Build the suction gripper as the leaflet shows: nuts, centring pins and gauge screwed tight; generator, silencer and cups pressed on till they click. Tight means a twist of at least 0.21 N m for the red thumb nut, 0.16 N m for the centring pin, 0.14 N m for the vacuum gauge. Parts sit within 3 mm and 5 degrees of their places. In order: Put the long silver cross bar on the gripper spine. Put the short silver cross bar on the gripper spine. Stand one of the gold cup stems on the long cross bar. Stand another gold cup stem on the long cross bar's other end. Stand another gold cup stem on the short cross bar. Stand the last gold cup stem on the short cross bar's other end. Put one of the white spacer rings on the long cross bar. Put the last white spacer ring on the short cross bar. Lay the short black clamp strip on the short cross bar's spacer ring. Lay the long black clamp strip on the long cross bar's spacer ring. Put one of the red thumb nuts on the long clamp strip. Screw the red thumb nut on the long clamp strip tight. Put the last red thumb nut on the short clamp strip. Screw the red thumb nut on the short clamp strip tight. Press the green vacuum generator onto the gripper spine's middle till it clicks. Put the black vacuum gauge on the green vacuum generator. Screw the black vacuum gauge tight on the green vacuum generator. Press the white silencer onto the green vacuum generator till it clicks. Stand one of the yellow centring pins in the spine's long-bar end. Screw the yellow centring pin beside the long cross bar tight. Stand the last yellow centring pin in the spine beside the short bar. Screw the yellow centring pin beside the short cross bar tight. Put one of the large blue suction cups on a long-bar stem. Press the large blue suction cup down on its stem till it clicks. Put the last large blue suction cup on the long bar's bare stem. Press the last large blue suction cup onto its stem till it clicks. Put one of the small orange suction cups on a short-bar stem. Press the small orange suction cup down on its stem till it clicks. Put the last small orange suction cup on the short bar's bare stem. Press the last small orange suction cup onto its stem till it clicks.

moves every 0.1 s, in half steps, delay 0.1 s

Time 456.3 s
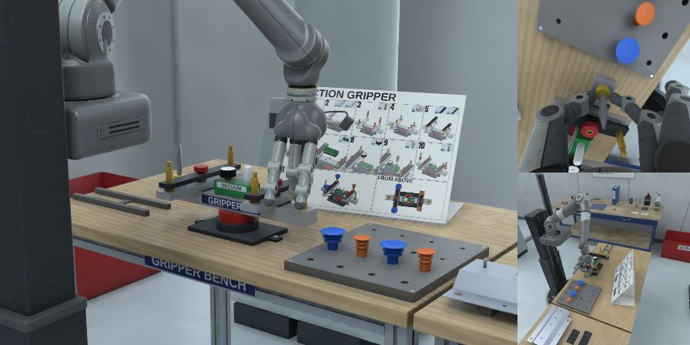C513 R518595663499600497469497405022t500475675i530610669m500519677r470613666e446461681

R506418492499496502500t500485501i500509493m500517501r500507494
R519448478497488501500t500484501i500511492m500519501r500507494
R535496464497478501500t500487501i500509492
R546546451497470501500i500507494m500508500
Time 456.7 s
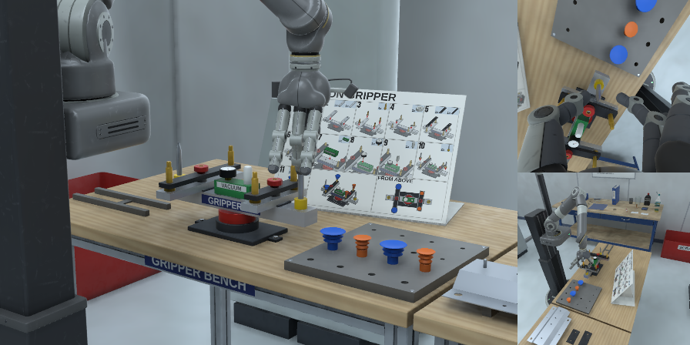C513 R522584658500600496478496403054t500460676i530620661m500537678r470617663e446454676

R546574447497468501500r500505496
R541580451497468501500i500503498r500505496e578546500
R533570460498474499500r500505496e564544500
R522554473498486499500r500504496e548532497
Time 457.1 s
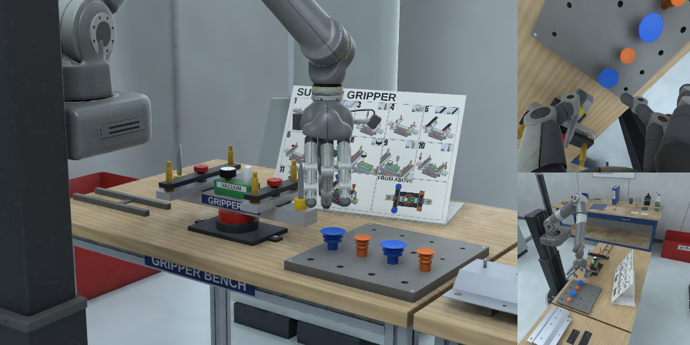C513 R531601648499600494501494400060t500457676i530625657m500541678r470622660e464464675

R514538485498494499500r500503497
R505524494
R500512500501498498500
hold
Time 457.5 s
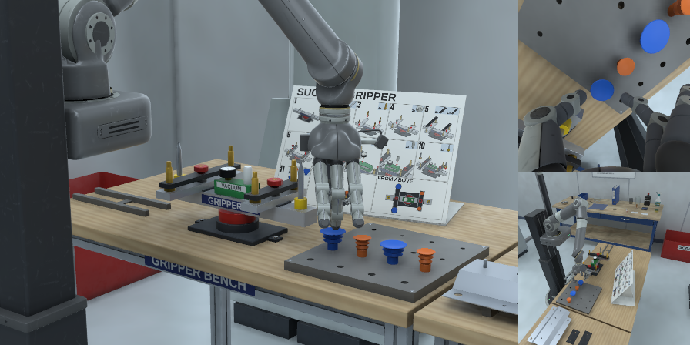C513 R533607646500600493504493400060t500457676i530625657m500541678r470624657e468467675

hold
hold
hold
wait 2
R501520498
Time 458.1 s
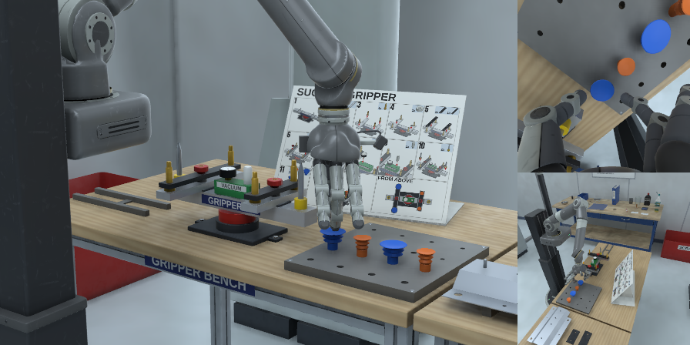C513 R533607646500600493504493400060t500457676i530625657m500541678r470625657e468467675

R502538501
R502540501
R500532500
R498518499
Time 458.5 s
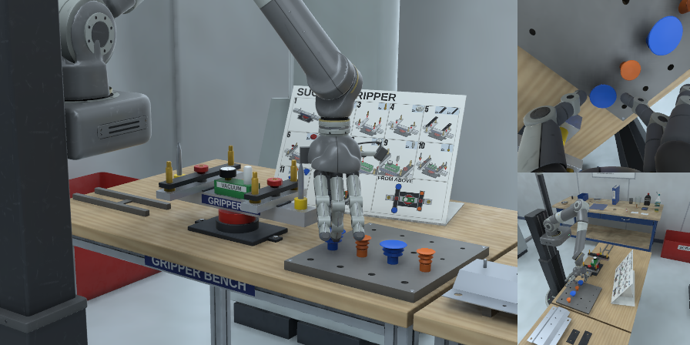C513 R533614646500600493504493400060t500457676i530625657m500541678r470625657e472473675

hold
hold
Rt500505500m500496500
Rm500495500
Rt500505500
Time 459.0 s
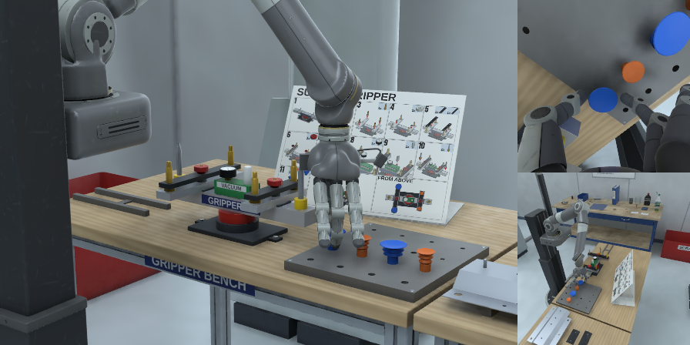C513 R533616646500600493504493400055t500460676i530625657m500538678r470625657e472473675

Rt500506500m500495500
Rt500506500m500495500
Rt500506500m500495500
Rt500506500m500495500
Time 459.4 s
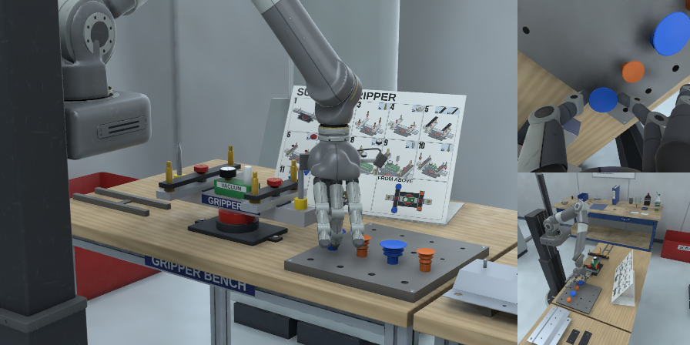C513 R533616646500600493504493400044t500466676i530625657m500533678r470625657e472473675

Rt500506500m500495500
Rt500506500m500495500
Rt500506498m500492498r500499501
Rt500517494i500497503m500474491r500494505
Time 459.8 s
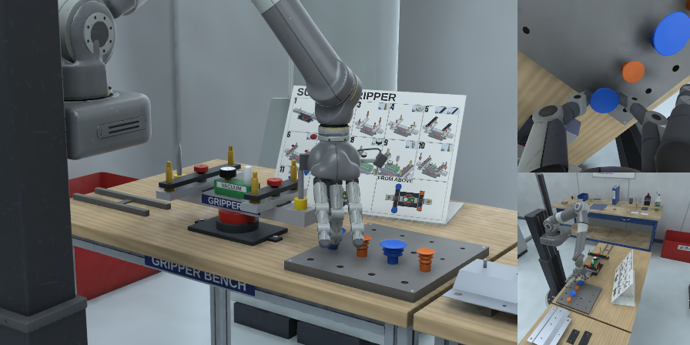C513 R533616646500600493504493400036t500470676i530625657m500529678r470625657e472473675

Rt500527488i500493506m500459480r500493506
Rt500530487i500492506m500455477r500492506
Rt500531486i500492506m500455477r500492506
Rt500530487i500492506m500458479r500492506
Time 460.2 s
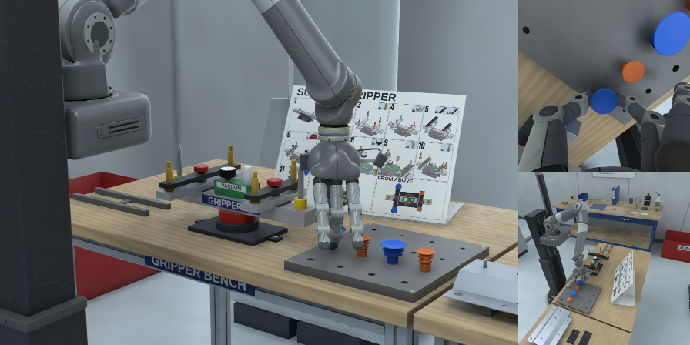C513 R533616646500600493504493400026t500474674i530616664m500523676r470616664e472473675

Ri500492505r500492505
Ri500492505m500460480r500492505
R500496500i500492505r500492505
R500476500i500492505r500492505
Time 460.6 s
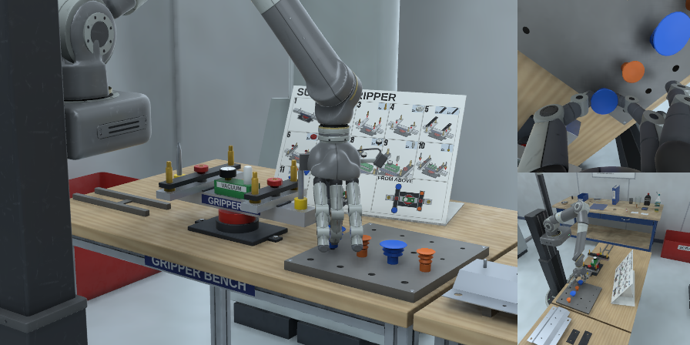C513 R533615646500600493504493400026t500475674i530607670m500523676r470606670e472473675

R500452500i500492505m500459479r500492505
R496424503i500492504r500492504
R494402508498500499500
R488390521498498499500
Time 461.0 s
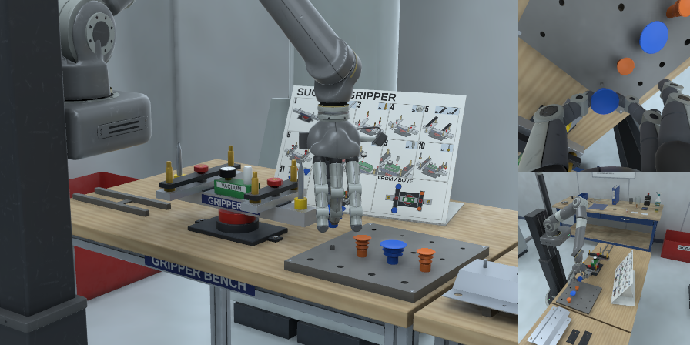C513 R533599647501600493504493400027t500474674i530598675m500525677r470597675e464462674

R479388530i500497501m500457478r500497501
R470396543497498501500
R460406559496498503500
R450426576496496503500
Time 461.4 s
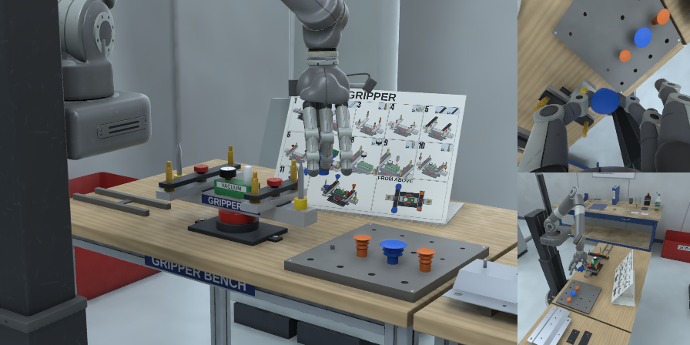C513 R526576656502600492506492400028t500474674i530595676m500526677r470594676e445449671

R445444587
R439464593497496501500
R435478597
R432492603499498502500
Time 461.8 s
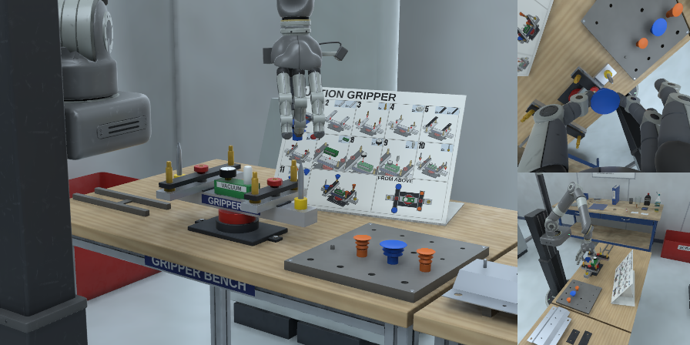C513 R513567676502600491508491401030t500474675i530595676m500527677r470594676e428446672

R432498603499498502500e440520522
R433502601499496502500
R434504599499496502500
R434508599
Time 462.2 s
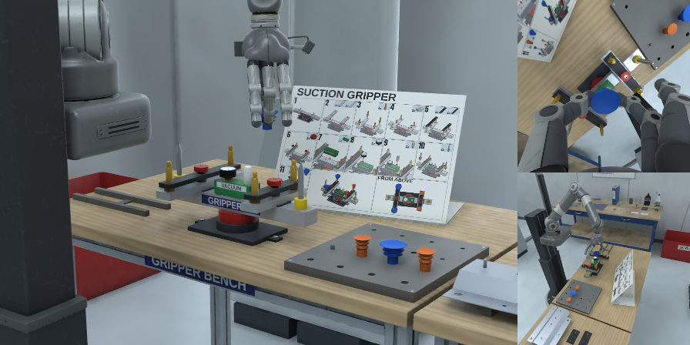C513 R498567699502599490510489401031t500474675i530595676m500528678r470594676e415451677

R435514597499496502500
R438524592
R446532583500498500500
R462538559
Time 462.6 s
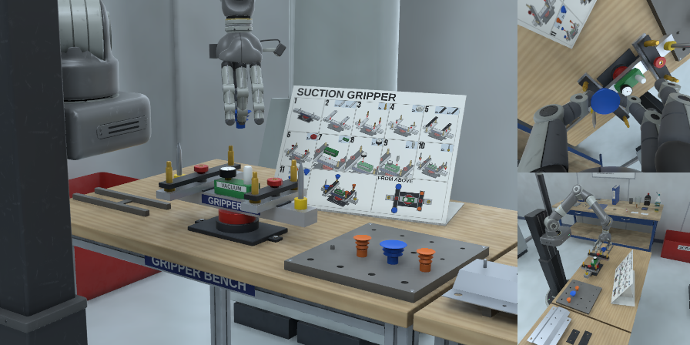C513 R484572719501599488512488401031t500474675i530595676m500528678r470594676e407459682

R477540533t500529488m500453476
R490530515
R498518504
hold
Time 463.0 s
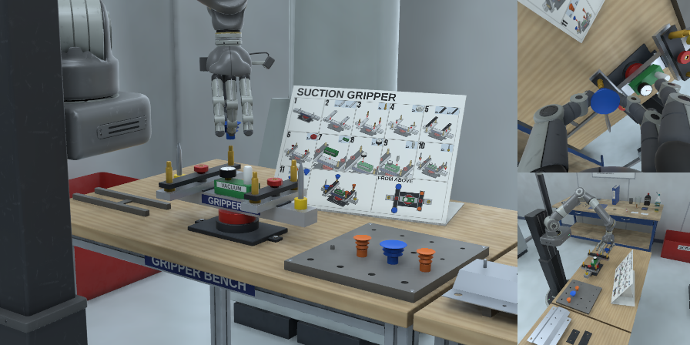C513 R481579724501599488512488401031t500473675i530595676m500527678r470594676e406464686

hold
hold
hold
hold
R500508500
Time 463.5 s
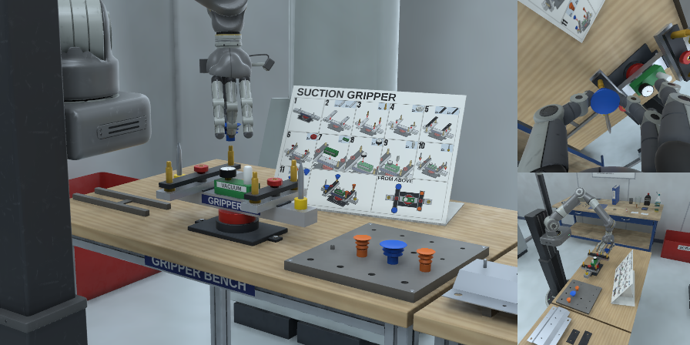C513 R481579724501599489512489401031t500473675i530595676m500527678r470594676e406464686

R501514503501500503500
R501512503
R502508501502500501500
R501510498
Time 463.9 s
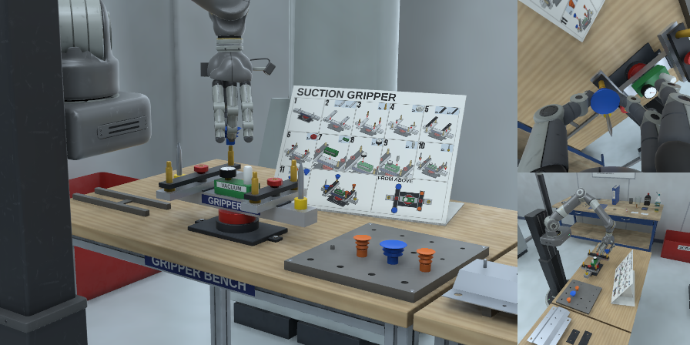C513 R481582725500599489513490401031t500473675i530595676m500527678r470594676e407465687

R499512497
R500508500
hold
hold
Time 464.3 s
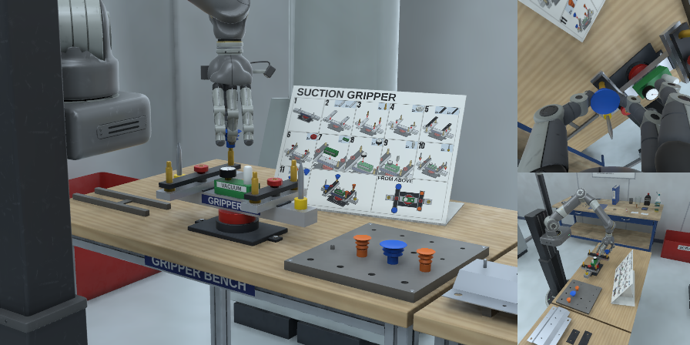C513 R481583725500599490513490401031t500473675i530595676m500527677r470594676e408465687

R498506499
R498508499
R498508499
hold
hold
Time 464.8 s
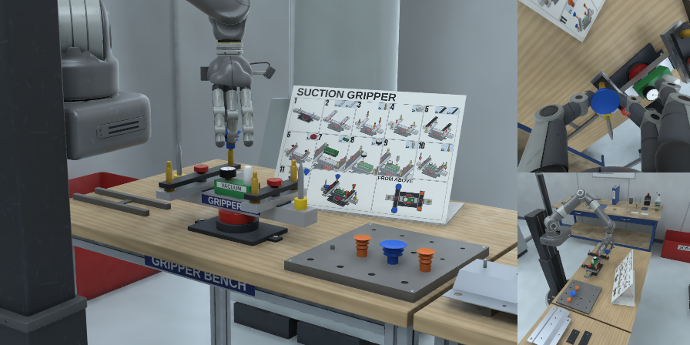C513 R481583725500599490513490401031t500473675i530595676m500527677r470594676e408465687

Rt500522492m500463484
Rt500508498m500486496
Rt500499500m500500501
Rt500498500m500502500
Rt500497500m500502500
R500502500t500496500m500503500
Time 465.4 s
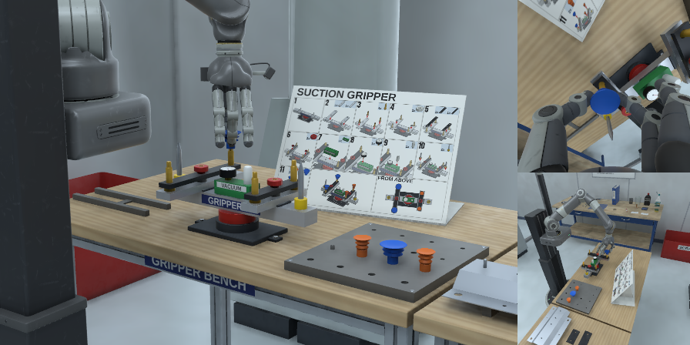C513 R481584724500599490513490401036t500471675i530595676m500530678r470594676e408466687

Rt500486500i500514493m500512500r500514493
Ri500520489m500511500r500520489
Ri500522486r500522486
Ri500516489m500503500r500516489
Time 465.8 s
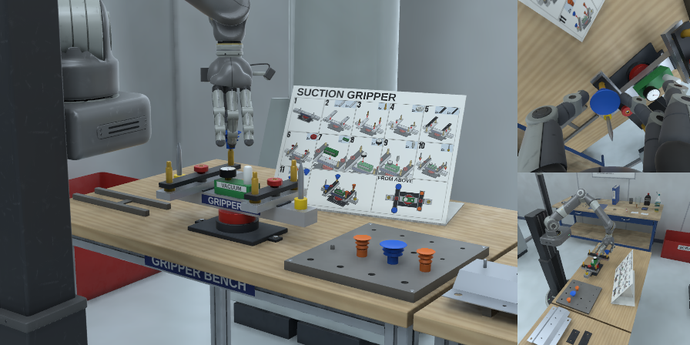C513 R481584724500599490513490401058t500459675i530612667m500540678r470612667e408466687

Ri500511491r500512491
Ri500507494r500508494
hold
Ri500505496
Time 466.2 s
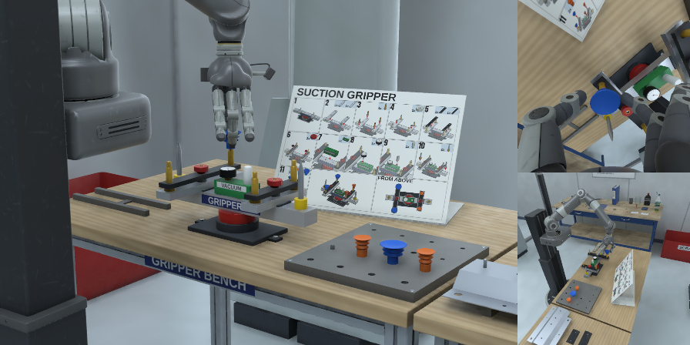C513 R481584725500599490513490401061t500457675i530620661m500541678r470624658e408466687

Rt500500501
hold
Ri500501498
R500496500
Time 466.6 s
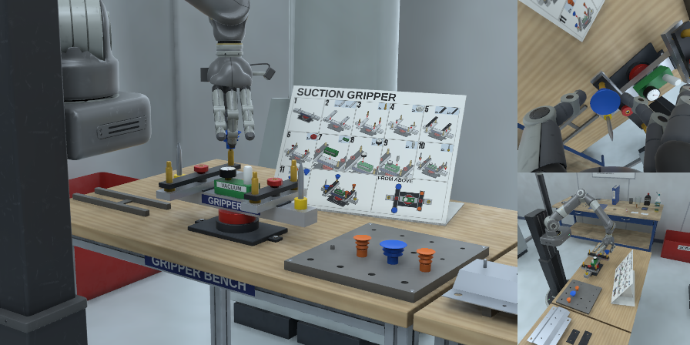C513 R481584725500599490513490401061t500457676i530624657m500541678r470624657e408466687

R500476500
R500454496
R504448473i500500501
R508456451
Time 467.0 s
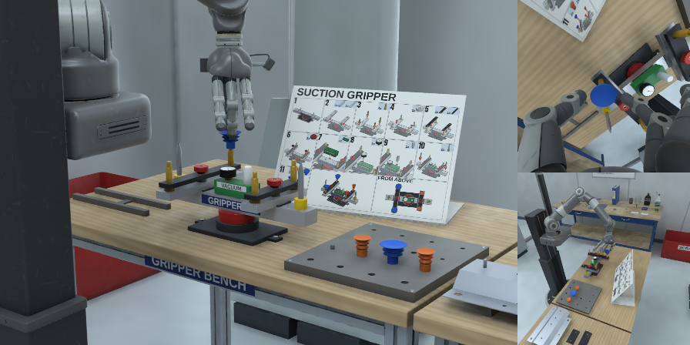C513 R481576722500599490513490401061t500457676i530625656m500541678r470624657e407460683

R507484450i500500501
R506512461
R503524479
R501524494
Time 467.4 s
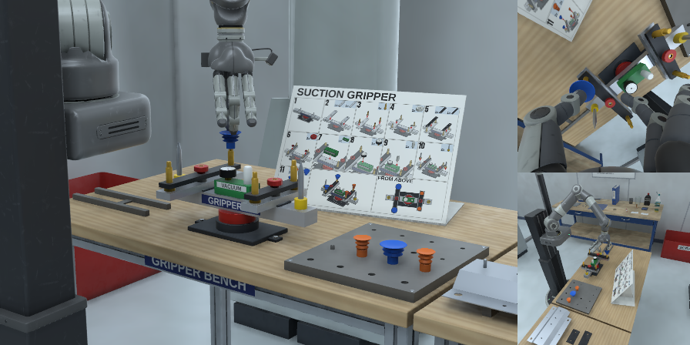C513 R483575714500600491513491401061t500457676i530624658m500541678r470624657e407457681

R500526496i500501499
R499532497
R500526500
Rt500499501i500502498
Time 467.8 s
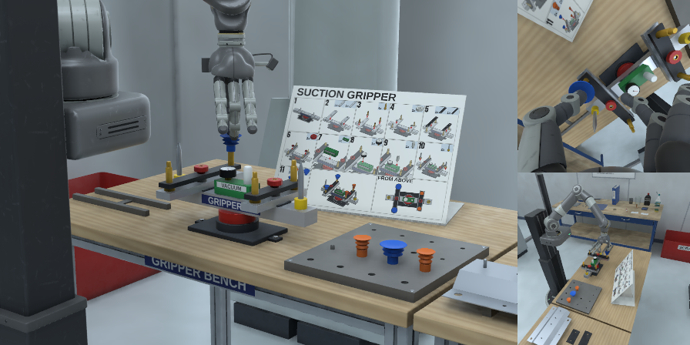C513 R482578714500600493513493401060t500458675i530623659m500541678r470624657e408457681

Rt500498501
hold
R500516496
R504498491t500497502
R513480482
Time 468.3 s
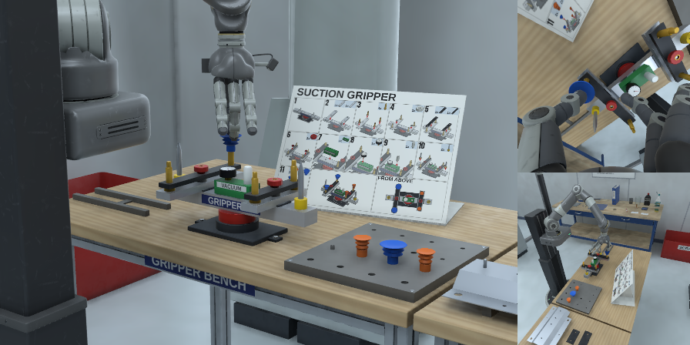C513 R483577714500600493513493401061t500457675i530623659m500541678r470624657e408456680

R536472458t500499501
R560476431t500501500
R577490415498498499500t500502499
R582502409500496500500e558488495
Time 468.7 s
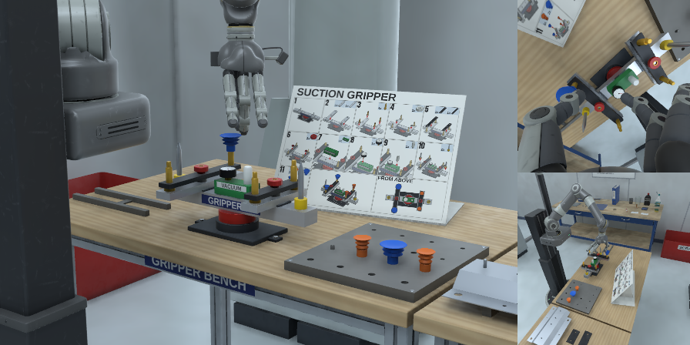C513 R492573702500600490513490401063t500455677i530623659m500541678r470624657e415452678

R580508408
R579510410500498500500
R580512408501498498500
R579514410501498498500
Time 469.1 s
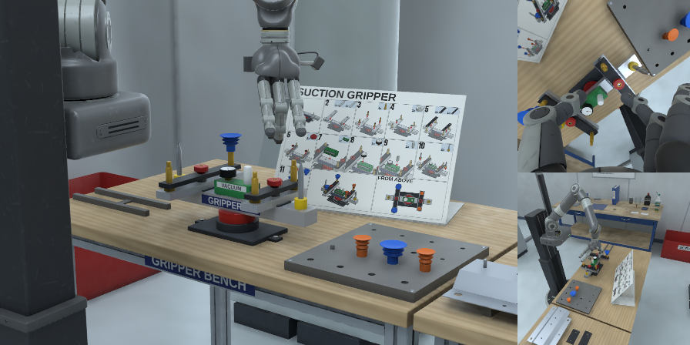C513 R510575682500600491516491402061t500457676i530623659m500541678r470624657e431451676

R579514410
R579512410501498498500
R579514410
R579516410501498498500
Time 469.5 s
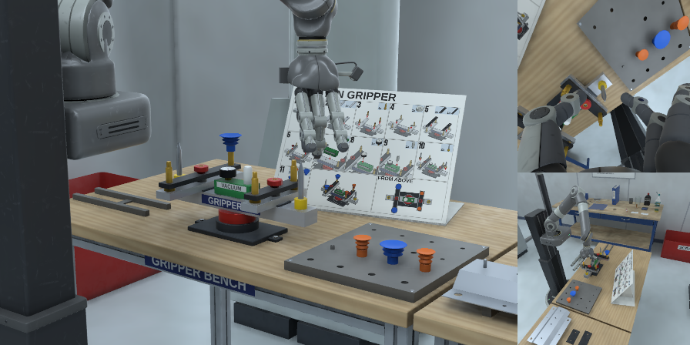C513 R528578661500600492517492402061t500457676i530623659m500541678r470624657e450452672

R579520410
R577526411501498498500
R575538414501496498500
R571550419
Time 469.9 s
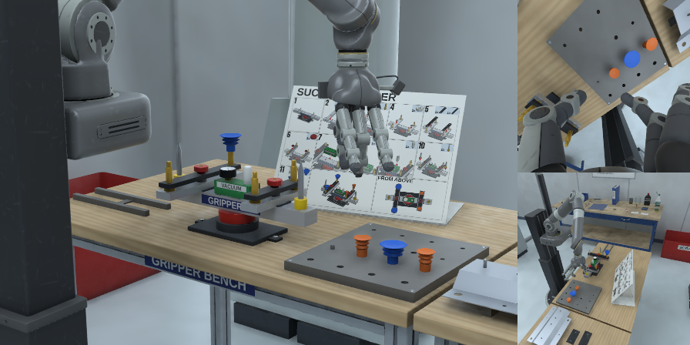C513 R546583641501600492519492402061t500457676i530623659m500541678r470624657e470458666

R560568431501498498500
R549580446
R529574467e552552490
R513560486e532540498
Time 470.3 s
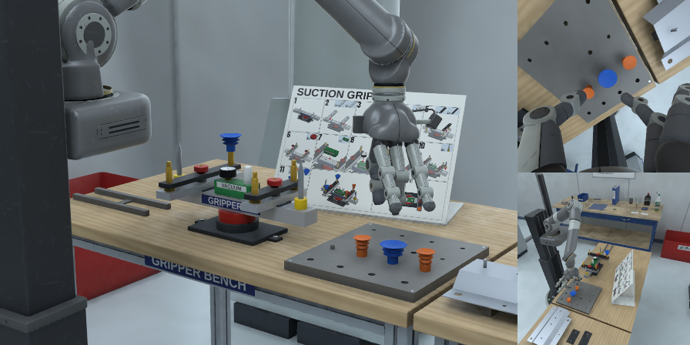C513 R558599627500600493521493402061t500457676i530623659m500541678r470624657e486471661

R504540497e515524501
R500524500501498498500e506512501
hold
R499502502
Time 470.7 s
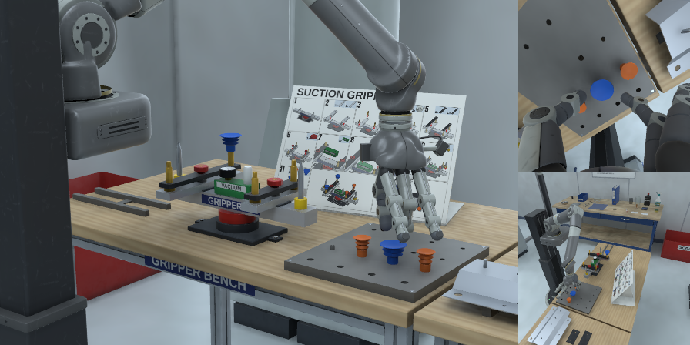C513 R559607625501600493522493403061t500457676i530623659m500541678r470624657e489474660

hold
hold
hold
R500520500
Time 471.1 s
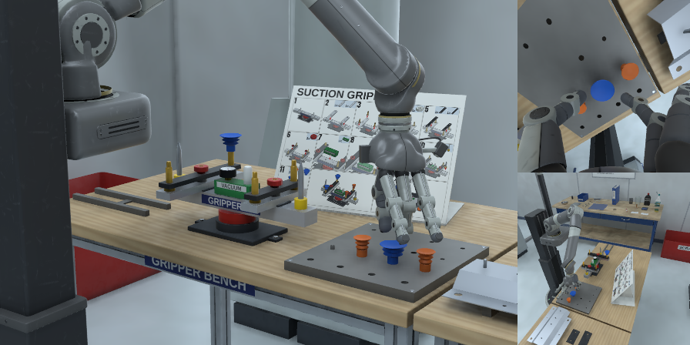C513 R559607626501600493522493403061t500457676i530623659m500541678r470624657e489474661

R500538500
R500540500
R500532500501502498500
R498518499
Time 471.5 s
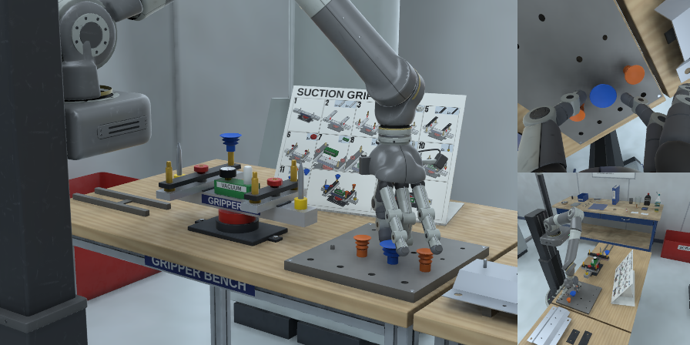C513 R559614626501600493521493403061t500457676i530623659m500541678r470624657e492479660

hold
hold
hold
Rt500505500i500502498m500495500
hold
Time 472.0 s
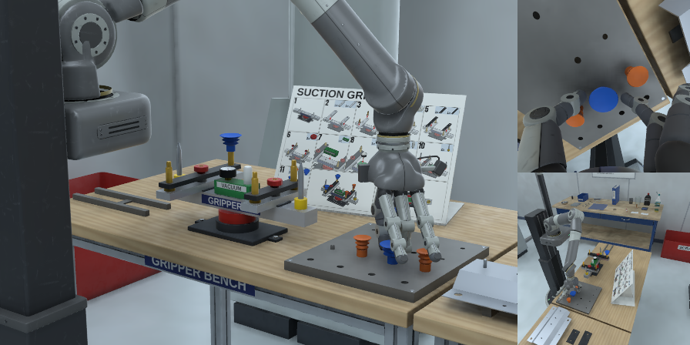C513 R559616626502600493521493402060t500458676i530623659m500540678r470624657e492479660

Rt500505500m500495500
Rt500505500m500495500
Rt500505500m500495500
Rt500505500m500495500
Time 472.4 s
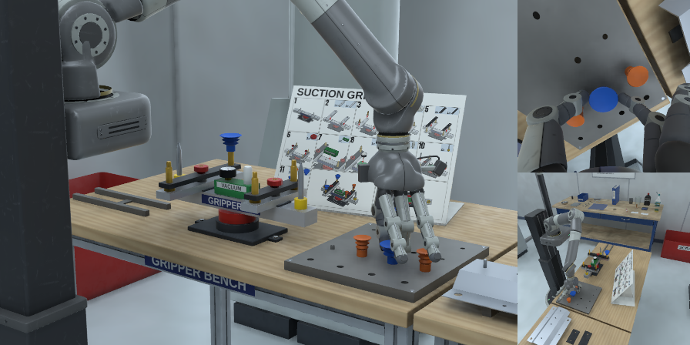C513 R559616626502600493521493402048t500463676i530622660m500534678r470624657e492479660

Rt500505500m500495500
Rt500505500m500495500
Rt500505500m500495500
Rt500501500m500499500
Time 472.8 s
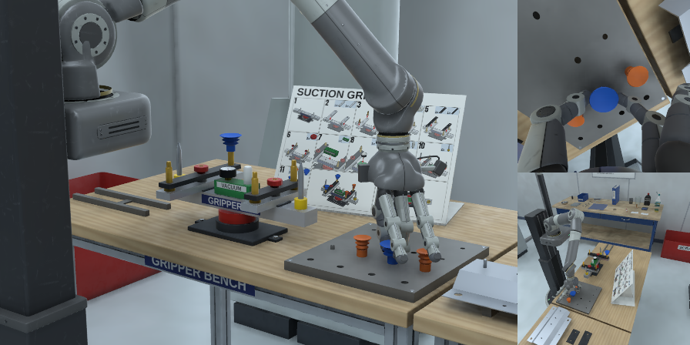C513 R559616626502600493521493402038t500468676i530622660m500530679r470624657e492479660

Rt500511497i500501499m500482494r500498501
Rt500522492i500498502m500465485r500495504
Rt500532487i500494505m500453476r500492506
Rt500530487i500492506m500456477r500492506
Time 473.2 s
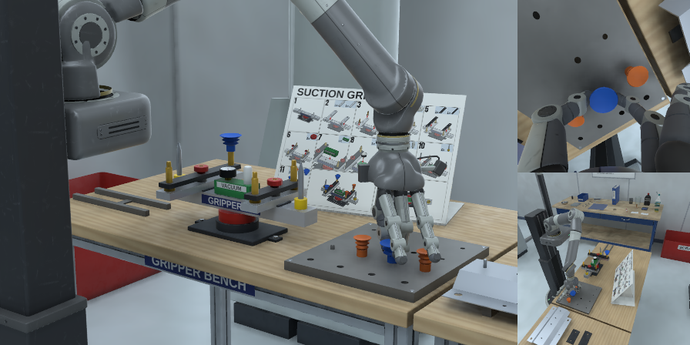C513 R559616626502600493521493402030t500472675i530619662m500525677r470620661e492479660

Rt500530487i500491506m500456477r500492506
Ri500494504r500492505
Ri500498501m500458478r500492505
Rr500492505
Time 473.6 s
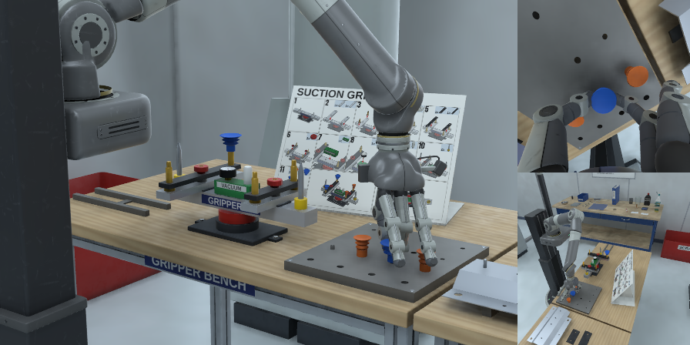C513 R559616626502600493521493402026t500474674i530605672m500523676r470610668e492479660

Rt500527489i500503498r500492505
R500488500r500492505
R500466500r500492504
R496440503r500491504
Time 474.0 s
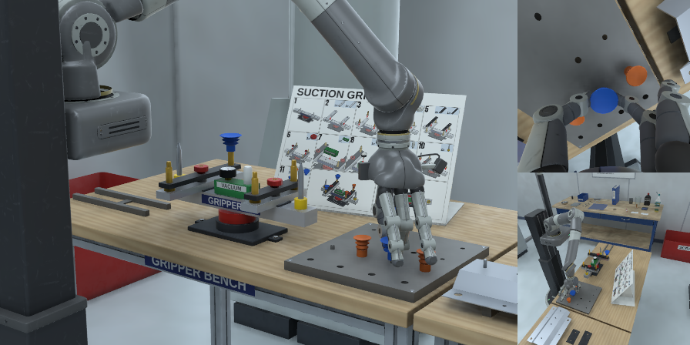C513 R559612626502600493521493402027t500474674i530604673m500524677r470601673e491477660

R492414507
R482400514
R465398525497500501500
R450408538
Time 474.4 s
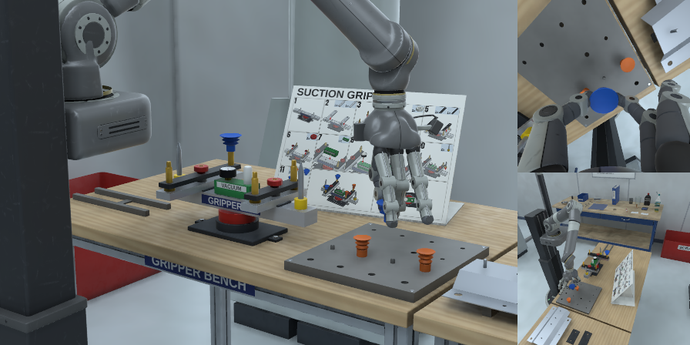C513 R555592629503600493521493402028t500473675i530604673m500525677r470595676e479463662

R434422553
R420442559
R411460564496498503500
R410474567e405470527
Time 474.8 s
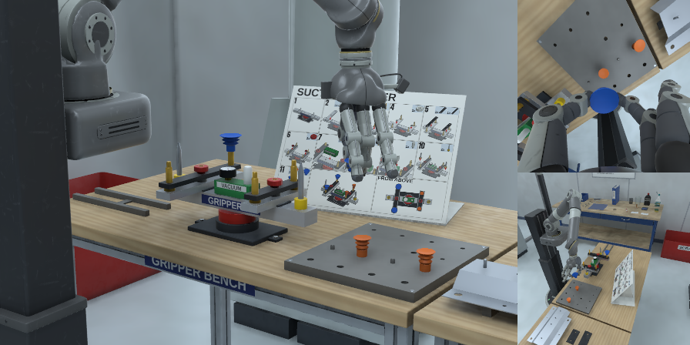C513 R538578641503600492521492403030t500473675i530604673m500526678r470595676e459450665

R407484568
R404492569
R403492566497500501500
R402492566
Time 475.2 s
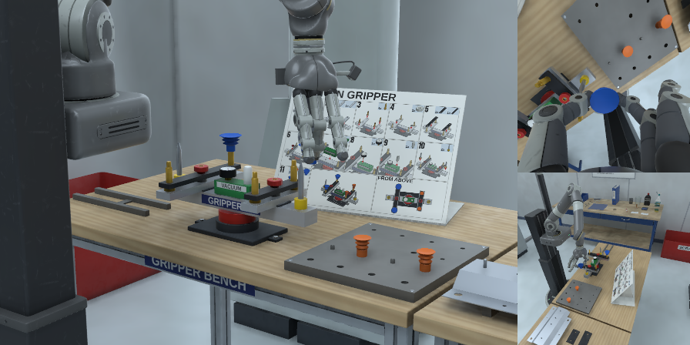C513 R517575656503600491521490403031t500473675i530604673m500527678r470595676e438445669

R402494564
R403494562m500453475
R401492561
R399492558499500502500
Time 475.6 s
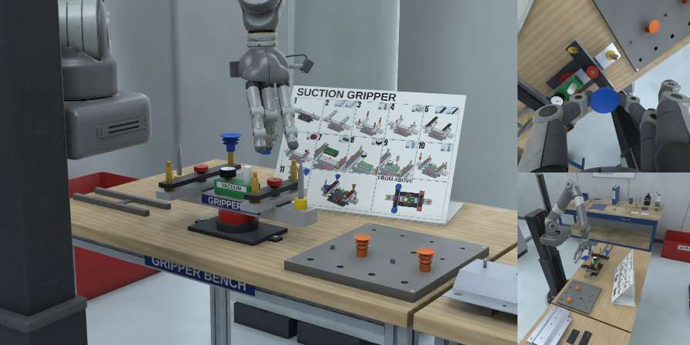C513 R495573671503599490521490403031t500472675i530605673m500527678r470595676e417442667

R396494554
R394498549499500502500
R393502542497500501500
R393506528
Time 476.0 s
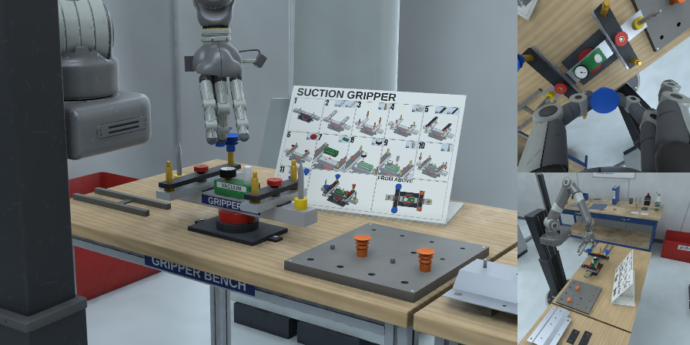C513 R471573682503599489521489403031t500472675i530605673m500527678r470595676e398441661

R397512519
R415518510
R443522503
R466522501
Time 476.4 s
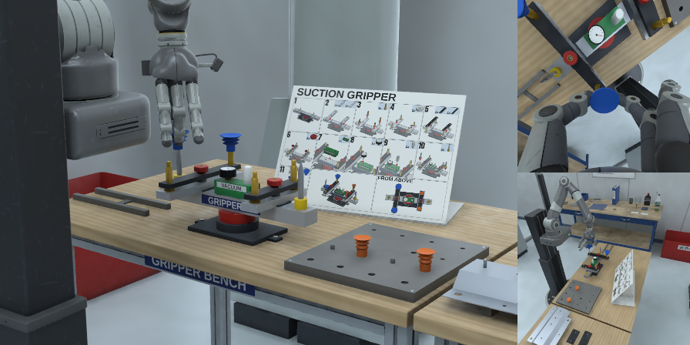C513 R453576684503599489521488403031t500472675i530605672m500527678r470595676e386442656

R484518501
R496512500
hold
hold
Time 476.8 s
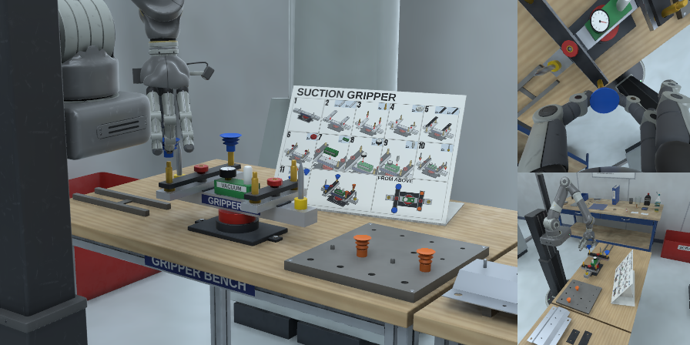C513 R450579684503599489521488403031t500472675i530605672m500527678r470595676e386443657

hold
hold
hold
R499504502503500499500
R499508502504500497500
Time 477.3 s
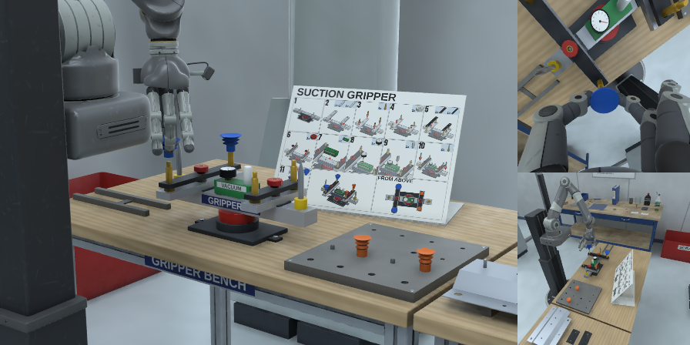C513 R450580685503599490521489403031t500472675i530605672m500527678r470595676e386443657

R498510499
R498510499
R500510500
R500512500
